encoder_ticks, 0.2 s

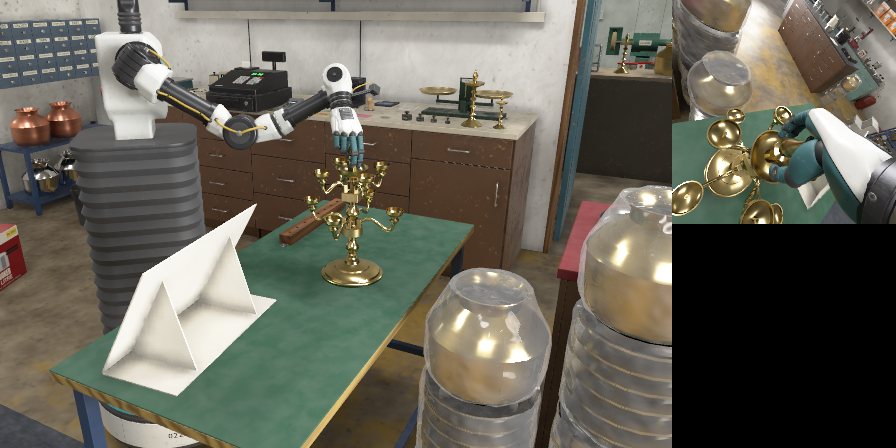R joints 52 13 65 -29 -107 68, 563 -445 338, 0 1 -100, 2 -100 -1, 44, tips 15 17 125, 24 77 126, 6 76 125, -10 40 66, -21 39 59. Torso joints 395. Base. Camera 199 -1879 740, 20 91 -37, 98 -22 -1
2644,2199,2786,1715,830,2818,44,15,17,125,24,77,126,6,76,125,-10,40,66,-21,39,59,395,0,0,2048

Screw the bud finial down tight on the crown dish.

2567,2241,2941,1844,890,2592,44,15,17,125,24,77,126,6,76,125,-10,41,66,-21,39,59,395,0,0,2048
